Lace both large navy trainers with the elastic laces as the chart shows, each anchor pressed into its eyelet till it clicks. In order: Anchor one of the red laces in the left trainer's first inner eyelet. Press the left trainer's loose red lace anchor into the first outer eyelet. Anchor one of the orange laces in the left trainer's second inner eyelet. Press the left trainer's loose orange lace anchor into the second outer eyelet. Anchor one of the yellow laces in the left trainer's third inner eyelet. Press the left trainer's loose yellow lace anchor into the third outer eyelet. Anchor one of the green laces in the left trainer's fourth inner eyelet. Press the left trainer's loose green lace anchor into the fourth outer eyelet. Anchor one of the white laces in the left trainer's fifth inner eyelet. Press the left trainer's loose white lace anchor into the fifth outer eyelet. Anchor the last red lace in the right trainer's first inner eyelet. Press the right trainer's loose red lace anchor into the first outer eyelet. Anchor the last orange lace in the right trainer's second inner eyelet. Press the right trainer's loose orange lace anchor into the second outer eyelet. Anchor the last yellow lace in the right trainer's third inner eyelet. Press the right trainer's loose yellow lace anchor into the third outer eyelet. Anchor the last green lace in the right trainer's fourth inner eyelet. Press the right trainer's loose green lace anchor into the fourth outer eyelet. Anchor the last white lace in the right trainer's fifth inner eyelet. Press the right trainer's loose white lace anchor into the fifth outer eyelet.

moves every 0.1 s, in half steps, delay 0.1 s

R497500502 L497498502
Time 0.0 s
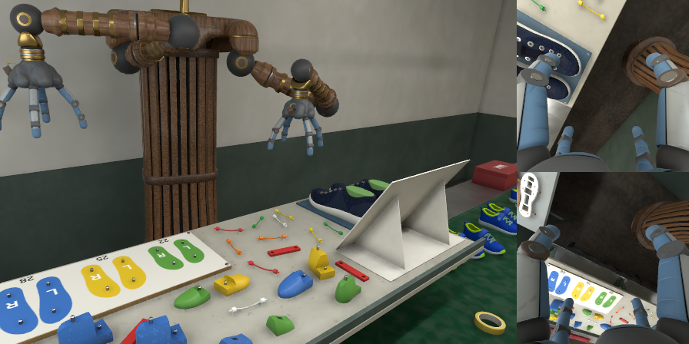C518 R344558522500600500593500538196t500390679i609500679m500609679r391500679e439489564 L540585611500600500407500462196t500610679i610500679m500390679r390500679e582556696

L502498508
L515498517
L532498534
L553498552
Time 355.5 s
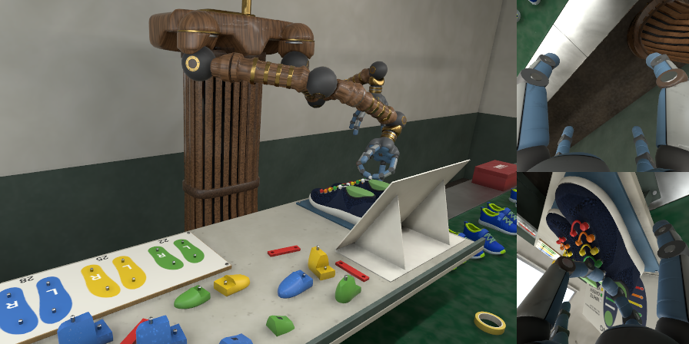C518 R612611592457570443578497437005t500488663i620500676m500512663r381500676e554523589 L639585703500600500421500438196t500610679i610500679m500390679r390500679e581557777

R492510495t500514489i497500501
hold
R493506497
hold
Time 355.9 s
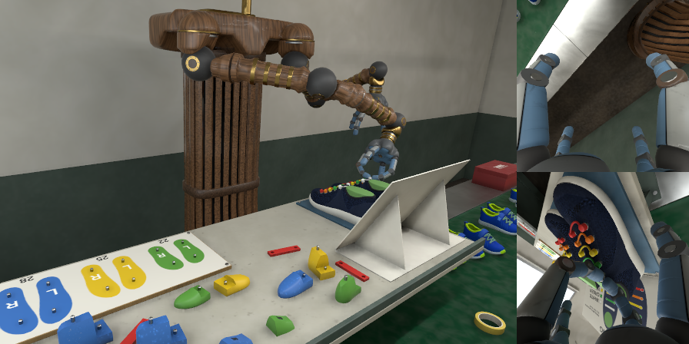C518 R611612591457570443578497437005t500488663i616500677m500512663r384500677e554524589 L639585703500600500421500438196t500610679i610500679m500390679r390500679e581557777

hold
R496498500
hold
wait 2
R496498500
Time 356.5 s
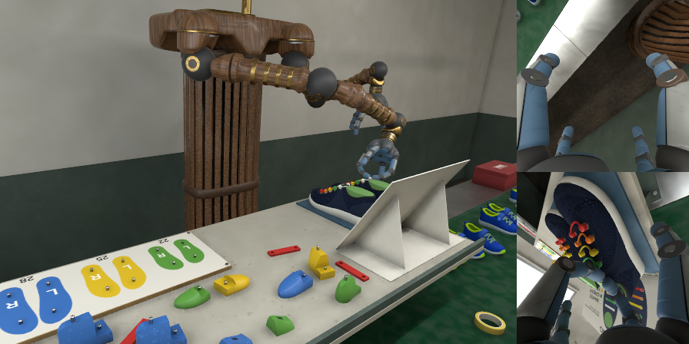C518 R611612591457570443578497437005t500488663i616500677m500512663r384500677e554524589 L639585703500600500421500438196t500610679i610500679m500390679r390500679e581557777

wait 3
Rm500479482
R495502499t500508492i509500496m500486487r491500496
R493504497t500498497i520500489m500498495r483500491
R493504497t500493500i523500486m500507499r474500483
Rt500492501i520500486m501508501r478500484
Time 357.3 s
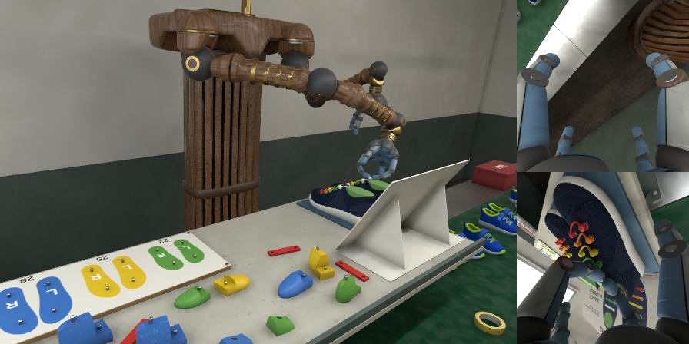C518 R611612591457570443578497437006t500488662i625500673m500513662r376500673e554524589 L639585703500600500421500438196t500610679i610500679m500390679r390500679e581557777

Rt500491503m501508502
Rt500492504i506500494m500503501
Rt500492504
Rt500493505i504500496
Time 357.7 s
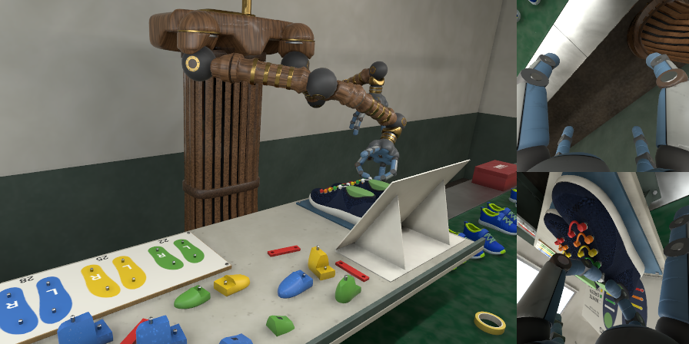C518 R611612591457570443578497437018t500483660i643500660m500520663r355500658e554524588 L639585703500600500421500438196t500610679i610500679m500390679r390500679e581557777

R494498501t500493505i505500496
R494492501t500493505
R494482501t500494505
R490472503502498499500i501500499
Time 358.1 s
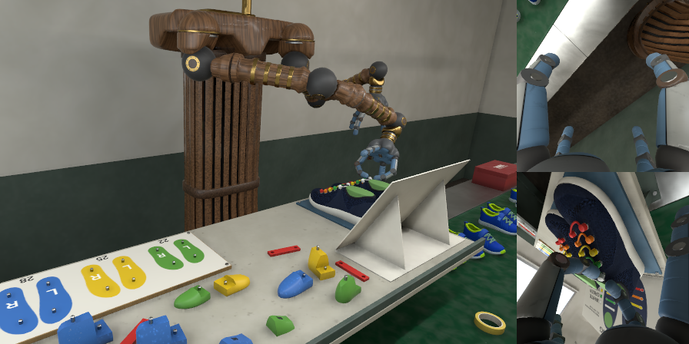C518 R611611592457570443578497437023t500478663i645500659m500520663r354500658e554524588 L639585703500600500421500438196t500610679i610500679m500390679r390500679e581557777

R474464504508492498500t500503500e495456461
R455460504515486498500t500505497e489430435
R443462502523480500500t500505497e478424420
R431466502528476504500
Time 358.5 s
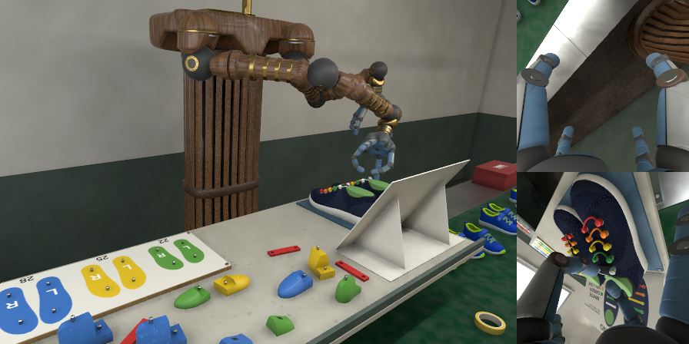C518 R607605592461574445581499442023t500478665i646500658m500520663r354500657e552514578 L639585703500600500421500438196t500610679i610500679m500390679r390500679e581557777

R426466500531472505500
R419464502534468505500
R409460501538464505500e436454394
R400460500541460506500e425460391 Le501494502
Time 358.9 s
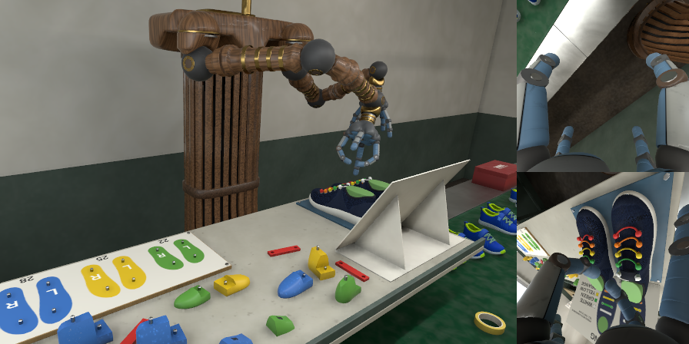C518 R592598593471584454592511463021t500480663i646500658m500520663r354500657e543501556 L639585703500600500421500438196t500610679i610500679m500390679r390500679e581557777

R391464501542456503500e414472388
R383472503541452499500
R375484503538450493500
R374492501537450492500e383512398
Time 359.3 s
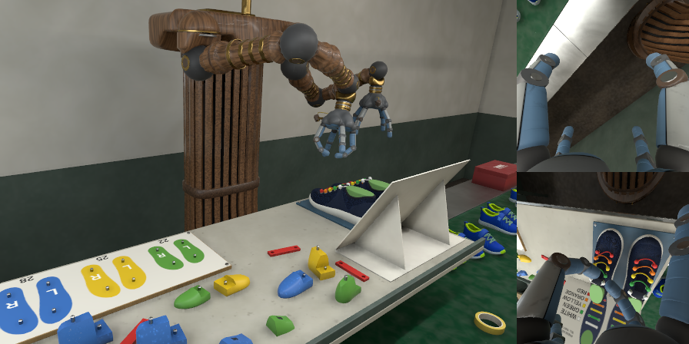C518 R569591594484595473599517501021t500480663i646500658m500520663r354500657e523493531 L639585703500600500421500438196t500610679i610500679m500390679r390500679e580556778

R377498502534452491500e375518405
R391498501530458491500e379524419
R419498502524470493500e402524442
R452498501514482496500
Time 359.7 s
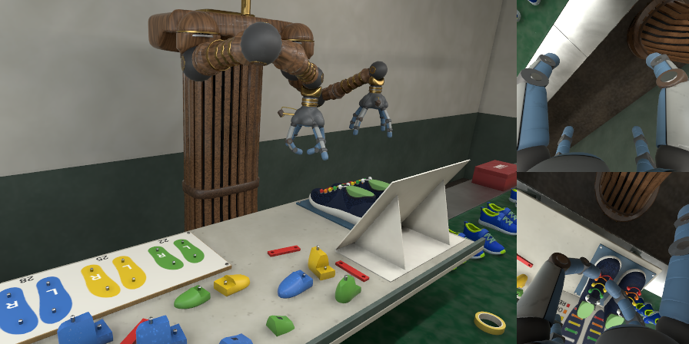C518 R544590595498600494592504539021t500480663i646500658m500520663r354500657e496496511 L639585703500600500421500438196t500610679i610500679m500390679r390500679e581556778

R480500502507492500500
R495500503
hold
R496498500500500500500
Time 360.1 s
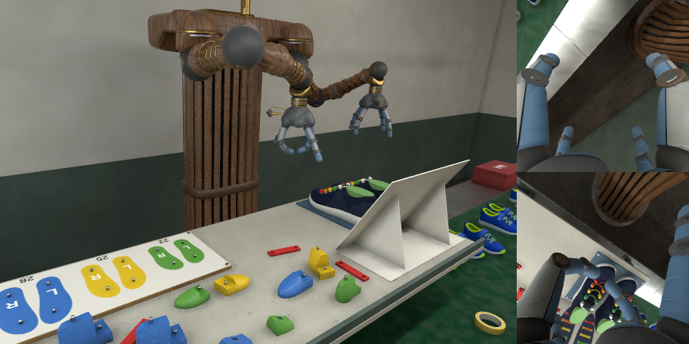C518 R539590595500600500588500547021t500480663i646500658m500520663r354500657e488498506 L639585703500600500421500438196t500610679i610500679m500390679r390500679e581556778

R495498499t500496500m500504500
Rt500490500m500510500
Rt500486501m500515502
Rt500486507m500517510
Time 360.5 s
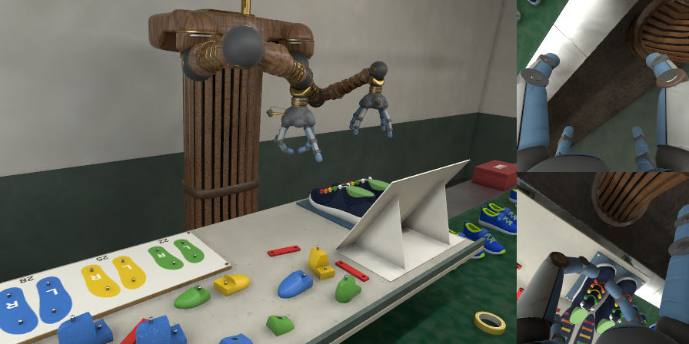C518 R538590595500600500588500547029t500476663i646500658m500524662r354500657e488498506 L639585703500600500421500438196t500610679i610500679m500390679r390500679e581556778

Rt500485515m500515514
Rt500484513m500516512
Rt500483507m500518507
Rt500482503m500519503
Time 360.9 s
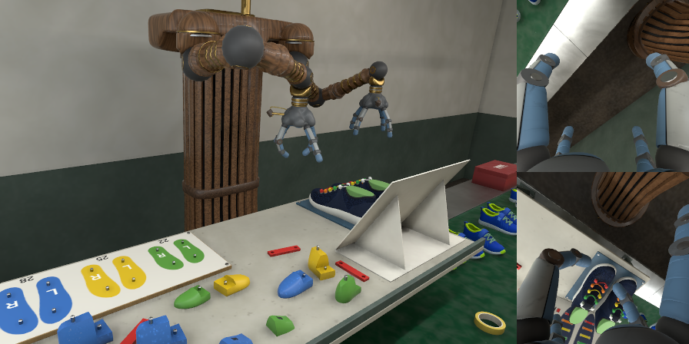C518 R539590595500600500588500547069t500456676i646500658m500544676r354500657e488498506 L639585703500600500421500438196t500610679i610500679m500390679r390500679e581556778

Rt500483500m500520501
Rt500481500m500519500
Rt500481500m500519500
Rt500481500m500518500
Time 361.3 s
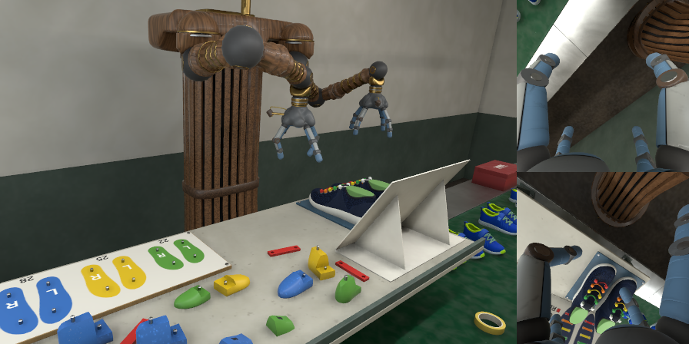C518 R538590595500600500588500547115t500433679i646500658m500567679r354500657e488498506 L639585703500600500421500438196t500610679i610500679m500390679r390500679e581556778

Rt500482500m500518500
Rt500483500m500518500
Rt500485500m500518500
Rt500483500m500518500
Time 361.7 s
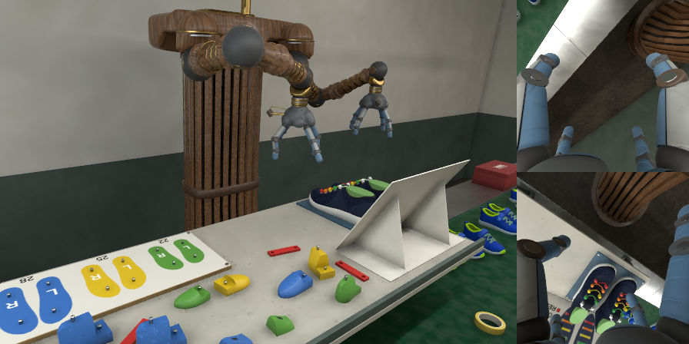C518 R539590595500600500588500547162t500409679i646500658m500590679r354500657e488498506 L639585703500600500421500438196t500610679i610500679m500390679r390500679e581556778

Rt500487500m500514500
hold
Rt500497500m500502500
hold
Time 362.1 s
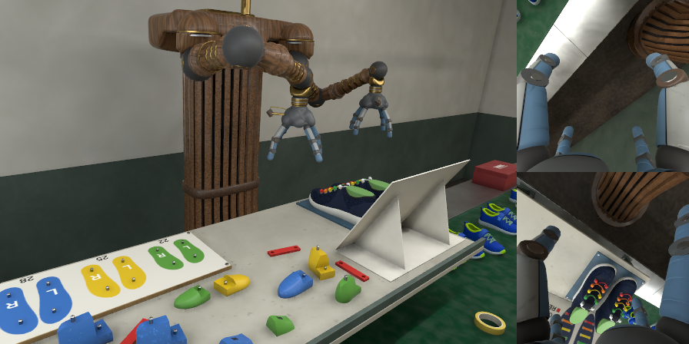C518 R539590595500600500588500547196t500391679i646500658m500610679r354500657e488498506 L639585703500600500421500438196t500610679i610500679m500390679r390500679e581556778

hold
hold
hold
hold
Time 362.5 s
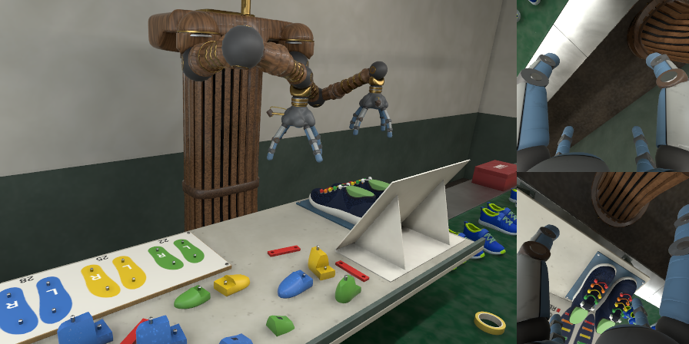C518 R539590595500600500588500547196t500390679i646500658m500609679r354500657e488498506 L639585703500600500421500438196t500610679i610500679m500390679r390500679e581556778

hold
hold
hold
hold
